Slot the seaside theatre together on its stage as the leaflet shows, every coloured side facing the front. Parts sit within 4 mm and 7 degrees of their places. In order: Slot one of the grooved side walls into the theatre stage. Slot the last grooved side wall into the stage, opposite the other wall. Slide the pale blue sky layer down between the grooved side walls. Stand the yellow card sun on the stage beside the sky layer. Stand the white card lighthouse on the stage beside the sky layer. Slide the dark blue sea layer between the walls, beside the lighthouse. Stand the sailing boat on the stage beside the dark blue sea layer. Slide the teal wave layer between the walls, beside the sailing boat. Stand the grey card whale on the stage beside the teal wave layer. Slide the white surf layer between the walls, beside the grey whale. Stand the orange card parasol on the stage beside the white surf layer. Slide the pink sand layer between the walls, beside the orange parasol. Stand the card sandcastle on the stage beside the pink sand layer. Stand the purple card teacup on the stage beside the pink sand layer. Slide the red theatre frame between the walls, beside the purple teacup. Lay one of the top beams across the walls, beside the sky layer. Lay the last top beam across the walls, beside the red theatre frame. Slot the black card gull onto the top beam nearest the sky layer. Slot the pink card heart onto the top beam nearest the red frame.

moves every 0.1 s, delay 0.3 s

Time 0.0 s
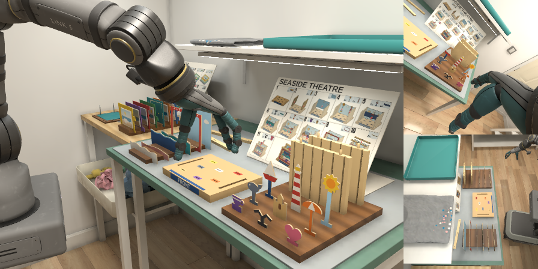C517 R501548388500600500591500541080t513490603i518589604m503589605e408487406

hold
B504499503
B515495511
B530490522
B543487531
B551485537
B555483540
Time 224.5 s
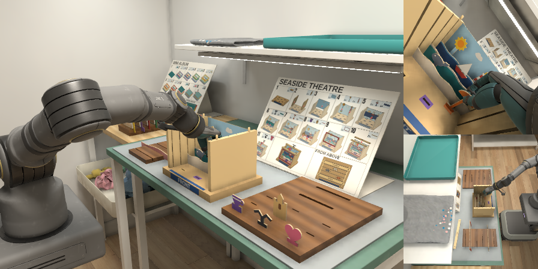C517 R506586478517598507575482564000t513537604i517548606m504548606e451530385

hold
R501501500
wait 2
Rt499492500i501501499m500499500
Rt499488499i501504499m500499500
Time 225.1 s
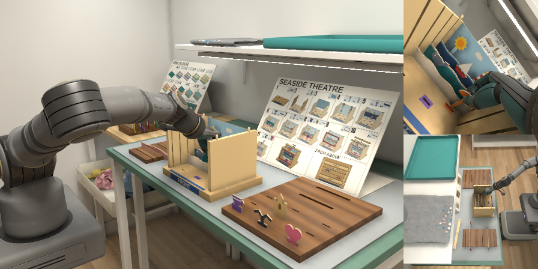C517 R507586478517598508575482564000t513537604i517548606m504548606e451530385

Rt500488499i501506500m500500499
R500500500t500491500i500502500m500501500
Rt500499501i500498500
Rt499502501m500501500
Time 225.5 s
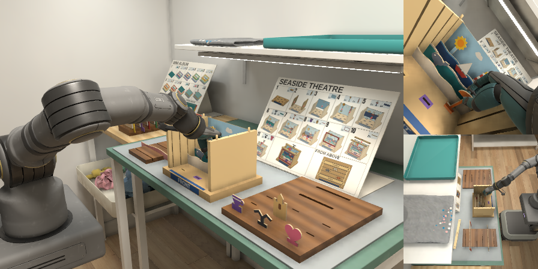C517 R507587478517598507575482564003t513532604i518549605m504547606e451530385

Rm500501500
Ri499499500
hold
hold
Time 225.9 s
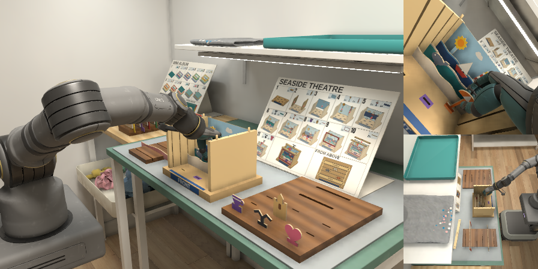C517 R507587478517598507575482564011t513525604i518550605m504548606e451530385

R500489500t501497500i500505500m500506499
R499477502e497496499
R494465511500500501500m500505500
R487461523499501503500
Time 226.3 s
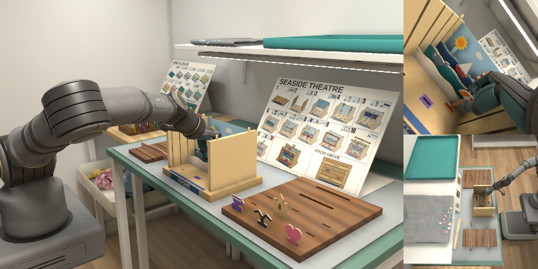C517 R507587478517598507575482564009t512527604i517549605m504549606e451530385

R479461537499501504500
R474464546498502504500
R470468551498502505500
R468472553498503505500e508483548
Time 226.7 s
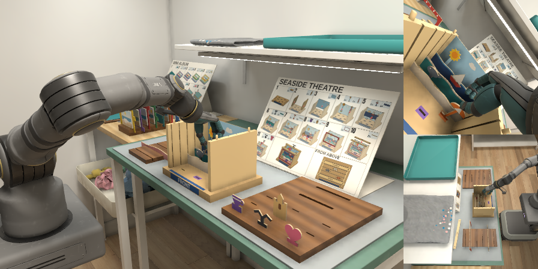C517 R504575483515599507575484564017t513524604i518554605m504554605e450527386

R466478555498502505500e506486551
R464485555498503505500e504489554
R463495555498502505500e502491555
R462504554498502504500e501496555
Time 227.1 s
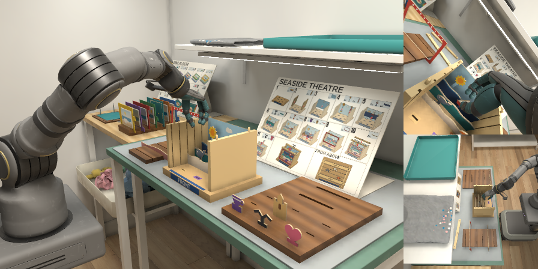C517 R494564500509599504578490562017t513524604i518554605m504554605e453519401

R462515552499502503500e500501553
R462524549499502503500e499506551
R463532545e498510548
R464538541500501502500e498513546
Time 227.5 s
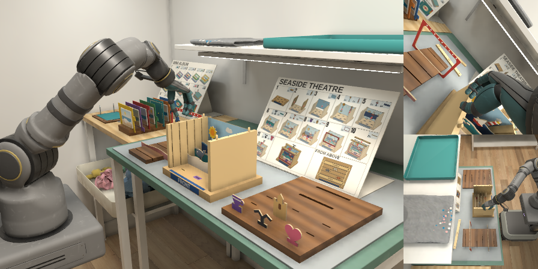C517 R481563519504600501580497560017t513524604i518554605m504554605e454516420

R466543538e498517544
R467546535500500501500e497520542
R470548531e496522539
R474547526e495522534
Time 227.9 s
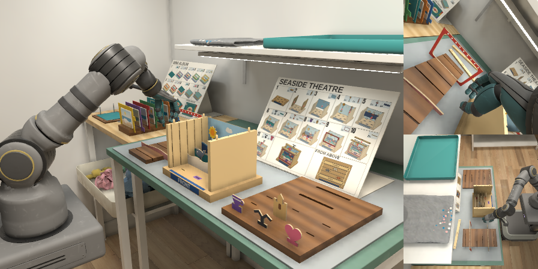C517 R468575535501600500581500558017t513524604i518554605m504554605e454519438

R481543519e496520527
R487537513e498518520
R493529507
R497521503
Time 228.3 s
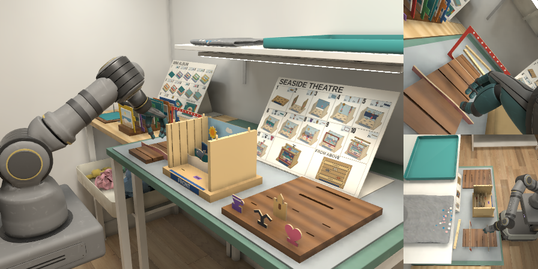C517 R457591546500600499581500558017t513524604i518554605m504554605e453527452

R499512500
hold
hold
hold
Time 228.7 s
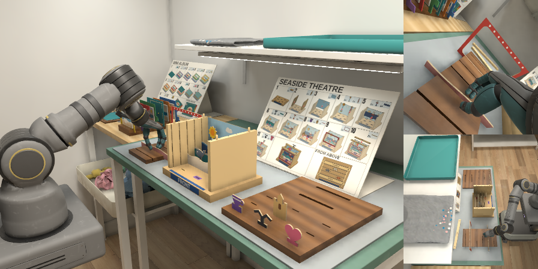C517 R455601549500600500581500558017t513524604i518554605m504554605e452532458

hold
hold
hold
R501499499
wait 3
Rt501512500i500492500m500492500
hold
Ri500492500
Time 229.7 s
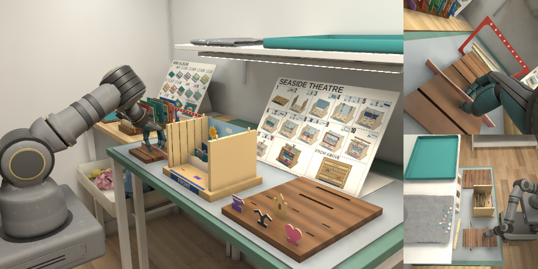C517 R455602549500600500581500558017t513524604i518554605m504554605e453532458

hold
Rt500503499i500497500
Rt500505498i500495499m500498499
Rt500507496i500494498m499497498
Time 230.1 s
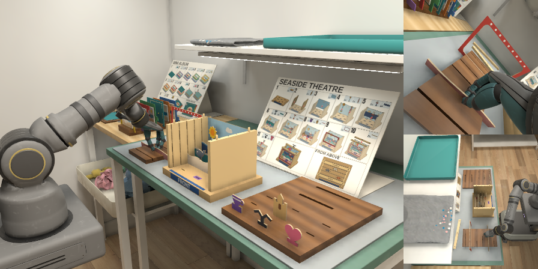C517 R455602549500600500581500558001t514534604i518547606m504548606e453532458

Rt500508496i500493497m499496498
Rt500509495i499495497m500496498
Rt500511495
hold
hold
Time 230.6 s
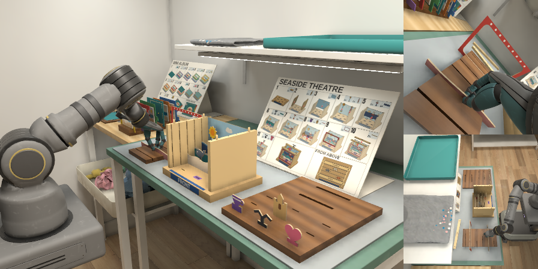C517 R455602549500600500581500558000t514535603i518546606m503547605e453532458

R500498499503500496500
R499498499507500492500
R498499498509500489500
R498499498509500488500
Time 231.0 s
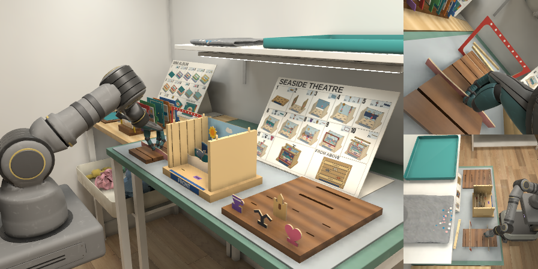C517 R455602549500600500581500558000t513536603i518547605m503547605e453532458

R499497498506500491500
R500494499503500496500
R501492500499500501500
R502489500497500504500
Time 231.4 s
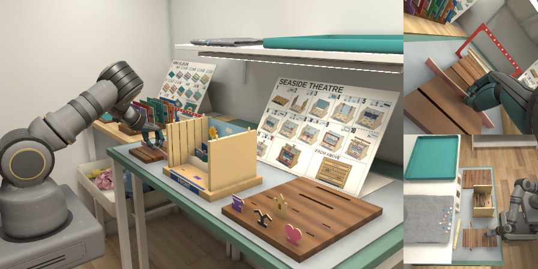C517 R455602549512599508580486558000t513536602i517547605m503547605e451530458

R501489500497500504500
R501490500
R501493499
hold
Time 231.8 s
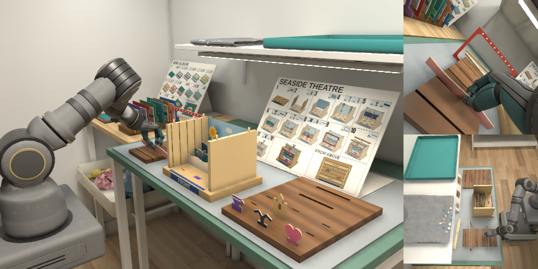C517 R455599549514599509580484558000t513536602i518547605m503547605e450528457

hold
hold
R500494500
R500488499
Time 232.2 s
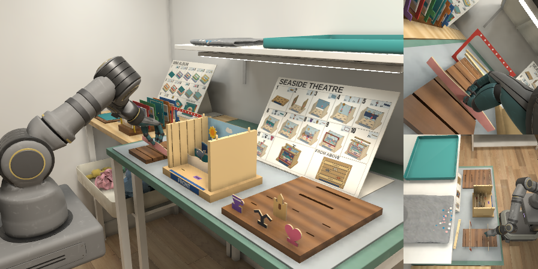C517 R455597549512599508580486558000t513536602i518547605m503547605e450527456

R501478498e500494494
R502471497
R503463494
R505457491500500499500
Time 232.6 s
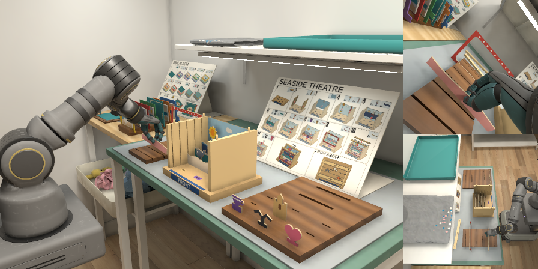C517 R455594549511599508580486558000t513536602i518547605m503547605e450526456

R507452487500499498500
R511450483e497480475
R516452477499499498500e498481470
R521456472499499498500e499483466
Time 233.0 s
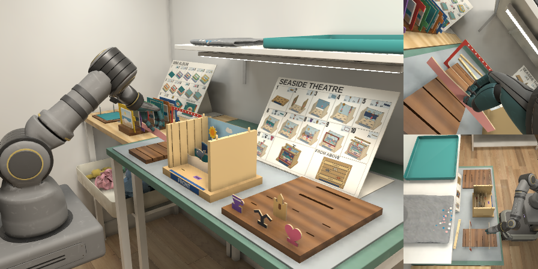C517 R456581547512599508580485558000t513536602i518547605m503547605e449522452

R525463468499499497500e498484463
R528469465499499497500e499486460
R532475462499499497500e500489459
R534481460499499498500e501493457
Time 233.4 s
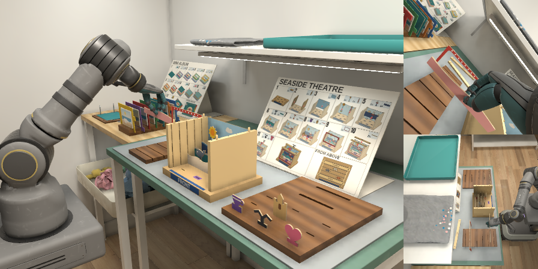C517 R461565539514599508579484559000t513537602i518547605m503547605e448515442

R535486458499499498500e502497457
R534490457499499498500e502501457
R534493456e502505457
R534496455499499498500e502508457
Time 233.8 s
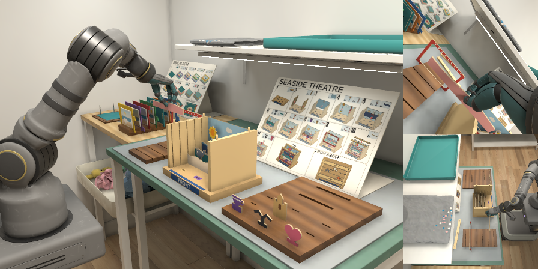C517 R472557525518598507577482561000t513537602i518547605m503547605e448511427

R533499455e502510458
R532501455500500498500e501512459
R528504456500500498500
R525506459
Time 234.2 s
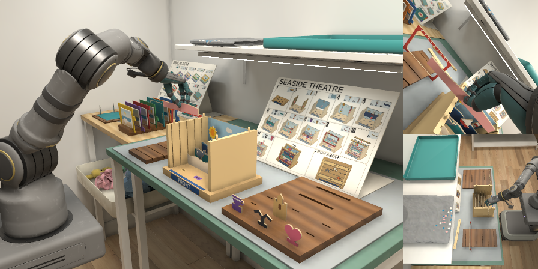C517 R484555510520598507576480562000t513537602i518547605m503547605e448512412

R520507463499500499500
R517508468
R512511474
R508513481
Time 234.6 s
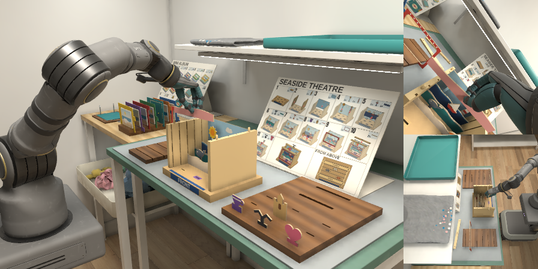C517 R493556495522597507576479562000t513537602i518547605m503547605e448516398

R504513489
R503512495
hold
R501504500
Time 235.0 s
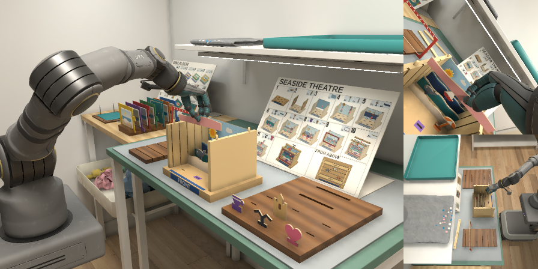C517 R497560486522597507575479562000t513537602i518547605m503547605e446520390

hold
hold
hold
hold
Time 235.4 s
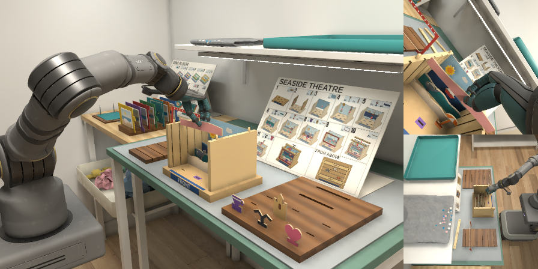C517 R498562485522597506576479562000t513537602i518547605m503547605e446520389

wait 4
R500500501
hold
hold
hold
R500501500501498499500
R499501501502497498500
R498501502
